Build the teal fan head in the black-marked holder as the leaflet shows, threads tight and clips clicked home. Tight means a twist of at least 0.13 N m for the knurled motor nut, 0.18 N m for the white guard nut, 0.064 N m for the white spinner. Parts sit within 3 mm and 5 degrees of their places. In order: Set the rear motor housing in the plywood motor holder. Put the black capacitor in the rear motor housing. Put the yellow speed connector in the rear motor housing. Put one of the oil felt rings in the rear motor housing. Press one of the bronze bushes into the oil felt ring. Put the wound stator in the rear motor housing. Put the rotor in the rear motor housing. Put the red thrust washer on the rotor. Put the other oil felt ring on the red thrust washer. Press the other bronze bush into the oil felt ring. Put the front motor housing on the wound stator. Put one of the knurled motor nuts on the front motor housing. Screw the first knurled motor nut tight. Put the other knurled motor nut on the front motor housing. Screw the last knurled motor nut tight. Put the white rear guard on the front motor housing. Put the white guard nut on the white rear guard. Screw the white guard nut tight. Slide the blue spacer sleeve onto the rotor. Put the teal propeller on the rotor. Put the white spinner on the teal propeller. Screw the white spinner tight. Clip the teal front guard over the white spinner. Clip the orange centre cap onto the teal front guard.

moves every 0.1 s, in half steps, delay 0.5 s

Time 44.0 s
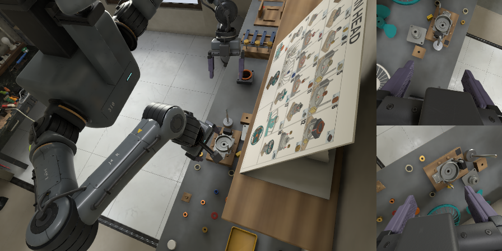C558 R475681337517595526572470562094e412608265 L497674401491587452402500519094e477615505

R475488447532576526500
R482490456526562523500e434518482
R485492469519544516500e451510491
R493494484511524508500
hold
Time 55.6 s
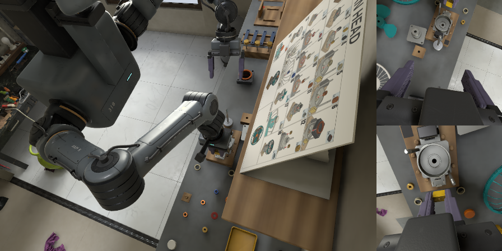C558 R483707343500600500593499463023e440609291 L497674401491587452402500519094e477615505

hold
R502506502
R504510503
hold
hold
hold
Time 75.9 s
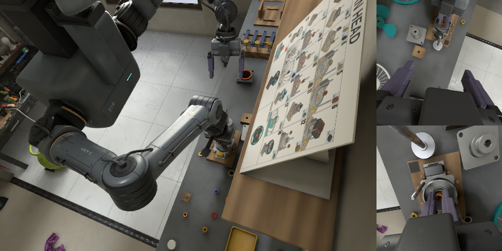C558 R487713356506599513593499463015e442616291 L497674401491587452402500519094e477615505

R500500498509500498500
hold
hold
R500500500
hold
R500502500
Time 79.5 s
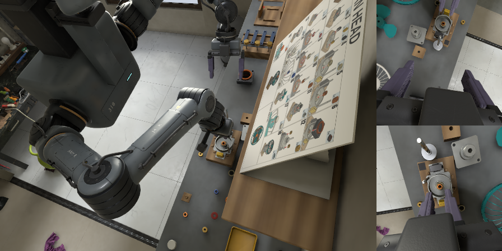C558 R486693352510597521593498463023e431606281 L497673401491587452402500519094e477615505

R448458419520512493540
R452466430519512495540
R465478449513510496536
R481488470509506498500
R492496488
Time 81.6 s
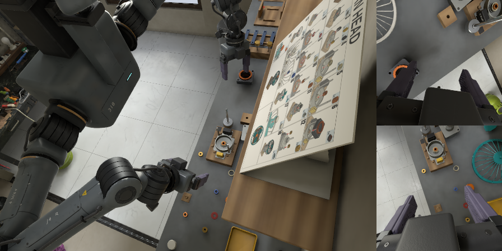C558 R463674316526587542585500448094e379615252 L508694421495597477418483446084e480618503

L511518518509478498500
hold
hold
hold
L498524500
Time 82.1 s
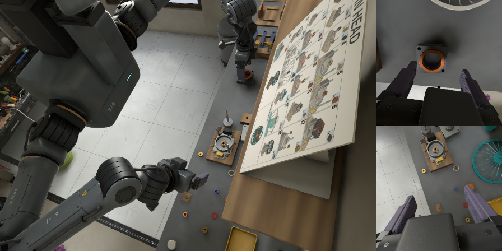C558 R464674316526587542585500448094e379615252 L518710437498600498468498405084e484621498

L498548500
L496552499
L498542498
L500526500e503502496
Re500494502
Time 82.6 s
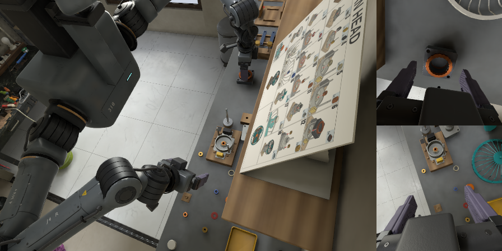C558 R464674316526587543585500448094e379615252 L519713438499600500474500404084e484622498

hold
L500500500500500500460
L500500500500500500460
L500500500500500500460
hold
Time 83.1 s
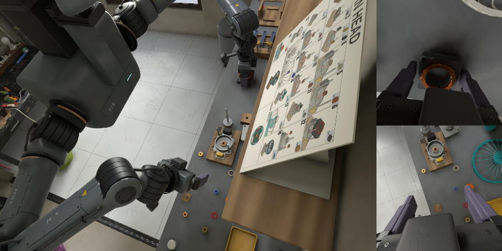C558 R464674316526587542585500448094e379615252 L518722438499600500474500404084e485625497

L500500500500500500460
L500500500500500500490
L500500500500500500490
L500500500500500500490
hold
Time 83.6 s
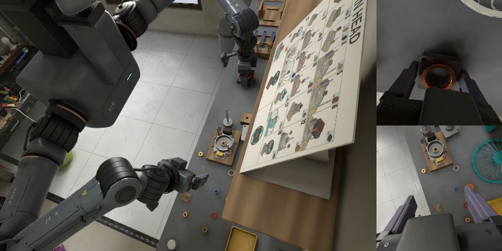C558 R464674316526587542585500448094e379615252 L518722438499600500474500404070e485625497

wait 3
L497478495
L495454485
L493436460500506500500
L488428435500512500500e518456459
L483426417500518500500e521440443
L478428412500526500500e519432432
L474430410500536500500e513432429
L472432407500544500500e510438425
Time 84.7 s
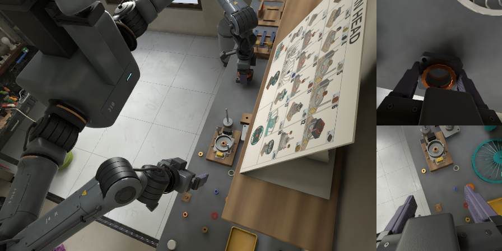C558 R463674316526587543585500448094e378615252 L517716436499600501473500404069e486622495

L471438405500552502500e503434419
L471442405500560502500e497438418
L467444406500566500500e495450420
L461448403498570500500e491458417
L458462397500574500500e489464408
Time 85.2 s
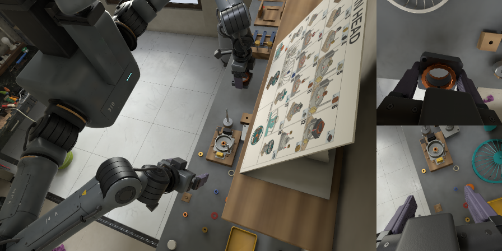C558 R464674316526587542585500448094e379615252 L511697412500600501449501414069e491604476

L459476393500578500500e488474400
L459500395498576500500e488488400
L457526403498572500500
R500500500 L458554419500562500500
L467568437500550500500
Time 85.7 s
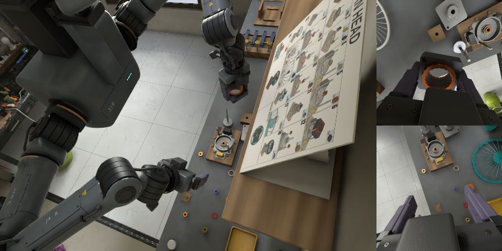C558 R464674316526587542585500448094e379615252 L502682385500600501408500460069e489590452

L482562464498528500500
L494548487498510500500
L502526498
hold
hold
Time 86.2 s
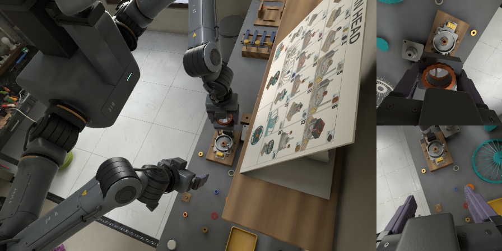C558 R464674315526587542585500448094e379615252 L490689359500600502404500526069e487593426

hold
hold
hold
hold
L502498500
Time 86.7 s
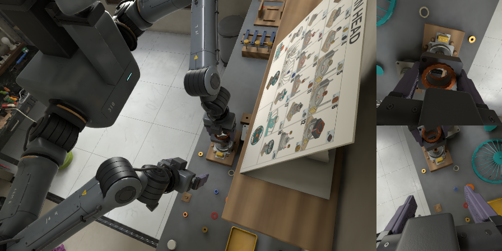C558 R464673316526587542585500448094e379615252 L488698355500600501406500535069e488597424

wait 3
L500502500
L498504500
L498502500
hold
hold
L500500500
L500502500502500498500
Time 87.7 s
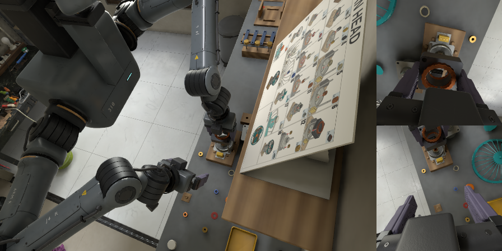C558 R464674316526587543585500448094e379615252 L488699355500600501406500535069e488598424

L500506500
L500508498500500500500
hold
hold
hold
L500516500
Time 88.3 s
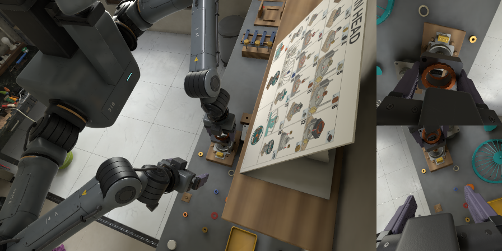C558 R464674316526587542585500448094e379615252 L488700355501600502406500535069e488598422

L502534500
L500540500
L500536498
L500528500
L502518500
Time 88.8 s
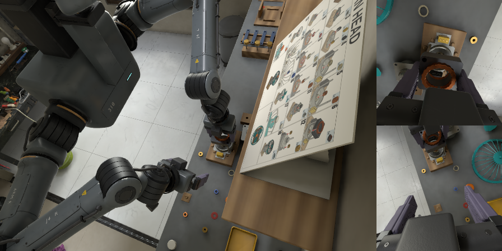C558 R464673316526587542585500448094e379615252 L488702355501600502406500535069e489600422

L502514500
L500512500
hold
L500504500
hold
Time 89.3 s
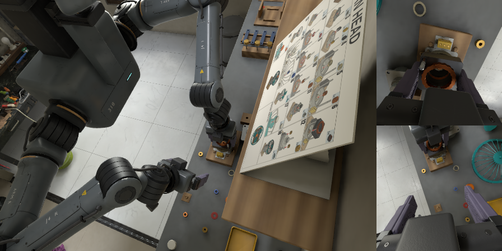C558 R464673316526587542585500448094e379615252 L488712355501600502406500535069e490606420

hold
L500506500500500500514
L500506500500500500508
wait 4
L500492500
L498476500
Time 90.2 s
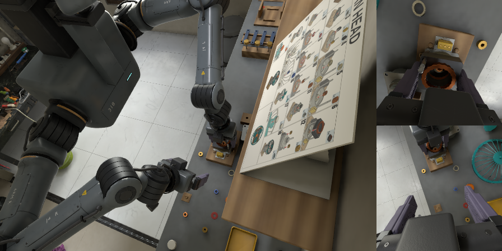C558 R464674316526587543585500448094e379615252 L488713355501600501406500535069e491607420

L500456500
L502440500e488458510
L500440502
L500452500
L500470500
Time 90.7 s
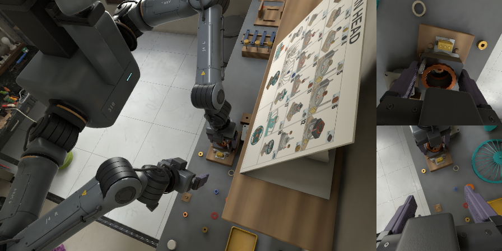C558 R464673316526587542585500448094e378615252 L488711355501600501406500535077e491606421

hold
L500498500
hold
hold
L507486526500478500460
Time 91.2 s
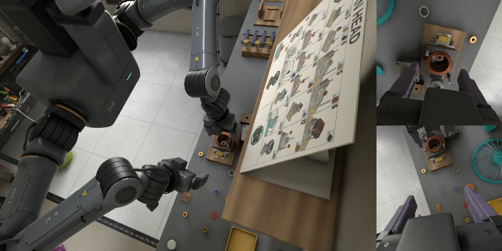C558 R464674316526587543585500448094e379615252 L488698355501600501406500535077e488597424

L514470554500456500460
L522456577500438500460
L523450586500426500500e507482595
L519456573500434500500e500482579
L512470553502452500461
L507486528502474502500
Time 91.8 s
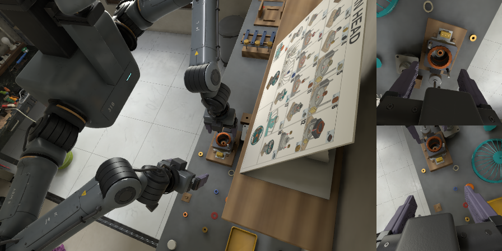C558 R464673315526587542585500448094e378615252 L490694361501600501402500518077e490596430

hold
L500500500500500500500
hold
hold
hold
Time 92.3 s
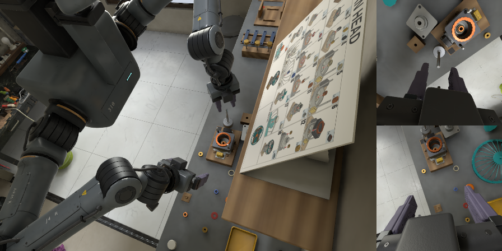C558 R464673316526587543585500448094e378615252 L494684378500600501405500468037e491593449

L500522498
L500546500
L498558500
L498560500
L498552500e508522487
L498538500
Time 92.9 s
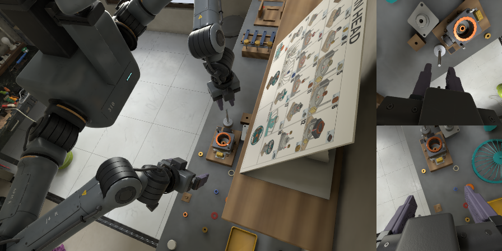C558 R464673316526587542585500448094e379615252 L494685378500600501405500468030e491594449

L500520500
hold
hold
L500500500500500500470
L500500500
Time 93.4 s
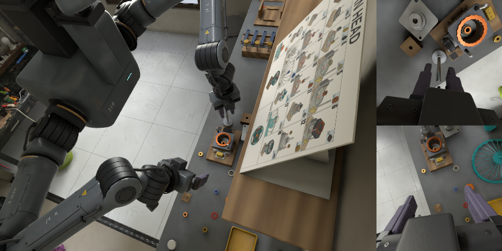C558 R464674316526587542585500448094e379615252 L494700378500600501405500468030e494602446

hold
hold
hold
hold
hold
hold
